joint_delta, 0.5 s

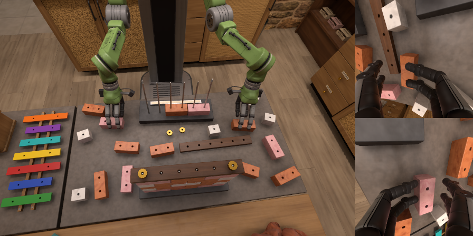R joints 2 -9 42 68 29 -98 31, 569 -218 37, 34 -2 -94, 94 -6 34, 51, tips 18 2 141, 18 69 147, -18 69 147, -18 2 139. L joints 18 4 39 59 40 -101 7, 603 330 63, 34 -4 -94, -93 11 -34, 48, tips 19 -10 135, 18 -74 147, -18 -74 147, -18 -9 133. Torso joints 730. Base. Camera 995 10 782, -48 5 -88, 5 100 2

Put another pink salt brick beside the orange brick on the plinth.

R501505475489482546480499t500500500i500500500m500500500r500500500 L500500500500500500500501t500500500i500500499m500500500r500499500 B500500500
